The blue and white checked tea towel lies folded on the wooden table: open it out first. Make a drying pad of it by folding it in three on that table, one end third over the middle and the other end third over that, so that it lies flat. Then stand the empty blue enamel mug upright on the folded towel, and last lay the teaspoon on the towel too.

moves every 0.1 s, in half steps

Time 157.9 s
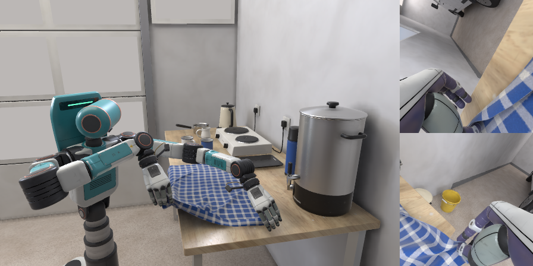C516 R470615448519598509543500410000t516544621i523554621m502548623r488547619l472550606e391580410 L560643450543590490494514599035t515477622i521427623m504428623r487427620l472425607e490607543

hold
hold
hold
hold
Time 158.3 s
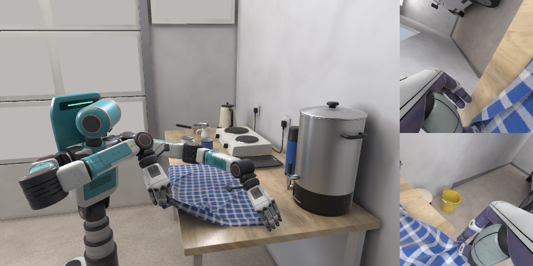C516 R470615448519598509543500410000t516544621i523554621m502548623r488547619l472550606e391580410 L560643450543590490494514599035t515477622i521427623m504428623r487427620l472425607e490607543

hold
hold
L499498503t500499500r500502500l500504500
Lt500496500i500503500m500504500r500505500l500508500
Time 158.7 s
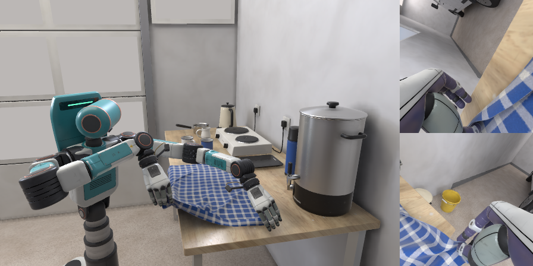C516 R470615448519598509543500410000t516544621i523554621m502548623r488547619l472550606e391580410 L560643451543590490494514599035t515477622i521427623m504428623r487427620l472426608e490607543

L498498505r500506500l500508500
L498498505t500496500i500504500m500504500r500506500l500507500
L499498507t500496500i500503500m500504500r500506500l500506500
L501498506i500504500m500504500r500506500
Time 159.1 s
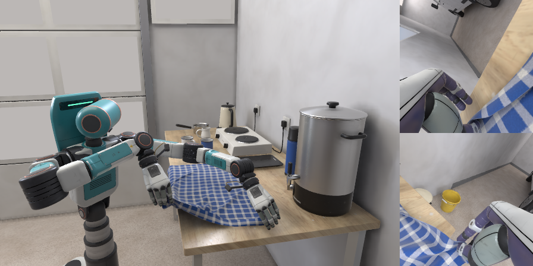C516 R470615448519598509543500410000t516544621i523554621m502548623r488547619l472550606e391580410 L559642452543590490494514599026t515473622i521432623m504433623r487435620l472436608e490607545

L501498506t500496500i500504500m500504500r500506500l501504500
L498498505t500496500i500504500m500504500r500506500l501503500
L498498505t500496500i500504500m500504500r500506500l500503500
L498498505t499496500i500504499m500504500r500506500l500504500
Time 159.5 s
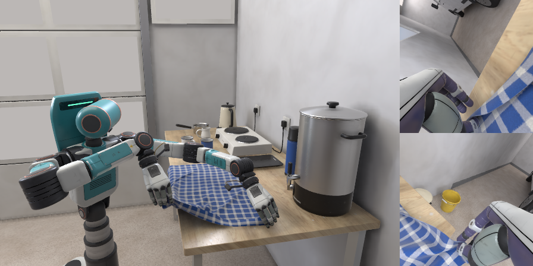C516 R470615448519598509543500410000t516544621i523554621m502548623r488547619l472550606e391580410 L559642453543590490494514599016t516468622i521436623m504438623r487442620l473440608e490607546

Lt499496500i500504499m500504500r500506500
Lt500496500m500504500r500506500l500504500
Lt500496500i500500501m500504500r500506500l500504499
Lt500496500m500504500l500505499
